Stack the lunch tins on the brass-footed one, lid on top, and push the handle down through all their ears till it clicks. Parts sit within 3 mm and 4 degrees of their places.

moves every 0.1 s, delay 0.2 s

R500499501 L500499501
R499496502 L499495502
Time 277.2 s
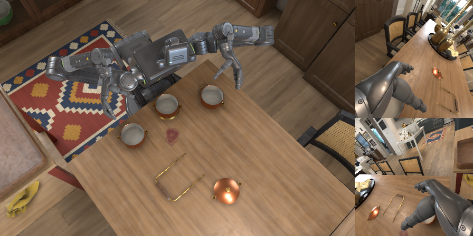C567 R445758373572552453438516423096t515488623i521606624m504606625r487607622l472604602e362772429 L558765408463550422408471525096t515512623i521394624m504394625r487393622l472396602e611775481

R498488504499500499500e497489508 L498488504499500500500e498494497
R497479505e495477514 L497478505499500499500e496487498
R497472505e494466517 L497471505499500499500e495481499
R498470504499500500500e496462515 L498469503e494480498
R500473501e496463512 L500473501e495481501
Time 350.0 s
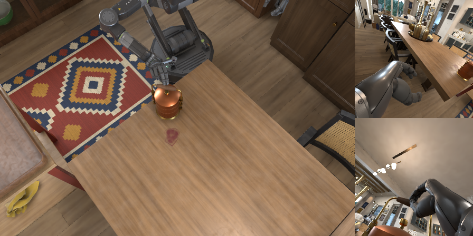C567 R489767407528502404499400497000t517545618i522555623m507560624r490543557l479537555e415768498 L622771522434562458446500584047t515484624i524423625m507422625r490459566l478461560e647767638

R501502505t499484501m500505500l500500501
R501501506t500496500
R501500507t500502500m500497500l500501501
R501499508
R502499514m500499500l500501501
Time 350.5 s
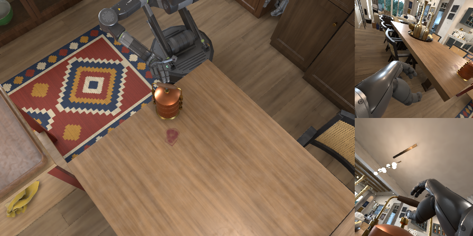C567 R489768408528503404499400497044t515516624i524574625m506576625r490540566l479538558e415768498 L622771522434562458446500584047t515484624i524423625m507422625r490459566l478461560e647767638

R503499520501500500500
R501493526504503500500
R497485528508507501500
R492478523512510501500
R488475515515512501500
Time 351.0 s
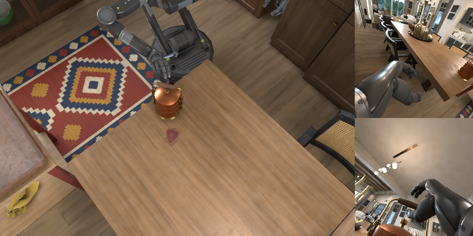C567 R490768416526506404499400494040t515519624i524574625m506574625r490540566l478539559e412768501 L622771522434562458446499584047t515484624i524423625m507422625r490459566l478461560e647767638

R486473509516512501500
R486473507517512502500
R486473507517512502500
R486473507516512502500
R486475507515512501500
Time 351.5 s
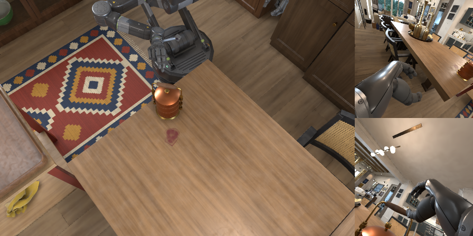C567 R484757423508529405497405470039t515519624i524574625m506574625r490540566l478539559e408765507 L622771522434562458446500584047t515484624i524423625m507422625r490459566l478461560e647767638

R487477506515511501500
R490482505512509501500
R493487504508506501500
R495493503504504501500
R498496502502502500500
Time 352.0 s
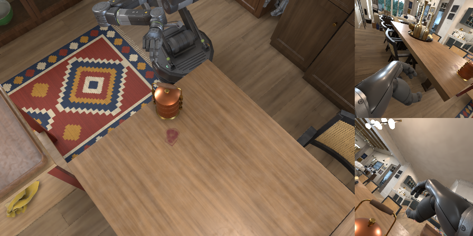C567 R477746426490552415492415448039t515519624i524574625m506574625r490540566l478539559e411763503 L622771522434562458446500584047t515484624i524423625m507422625r490459566l478461560e647767638

hold
R500499500
hold
hold
hold
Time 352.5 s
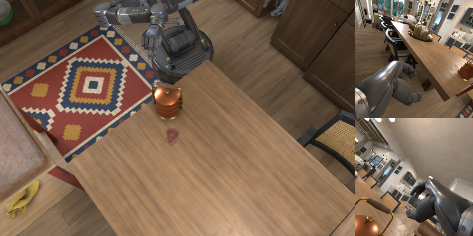C567 R476745427487556418490417445039t515519624i524574625m506574625r490540566l478539559e412762502 L622771522434562458446500584047t515484624i524423625m507422625r490459566l478461560e647767638

hold
hold
hold
hold
hold
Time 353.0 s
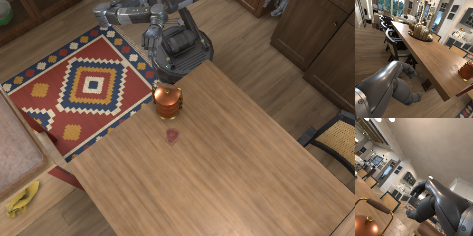C567 R476745427487556418490417445039t515519624i524574625m506574625r490540566l478539559e412762502 L622771522434562458446500584047t515484624i524423625m507422625r490459566l478461560e647767638

hold
hold
hold
hold
hold
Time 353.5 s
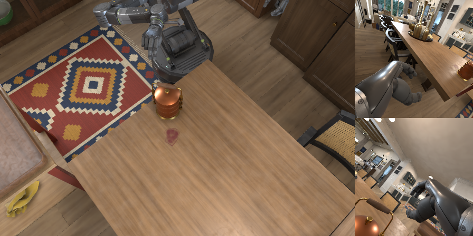C567 R476745427487556418490417445039t515519624i524574625m506574625r490540566l478539559e412762502 L622771522434562458446500584047t515484624i524423625m507422625r490459566l478461560e647767638

done
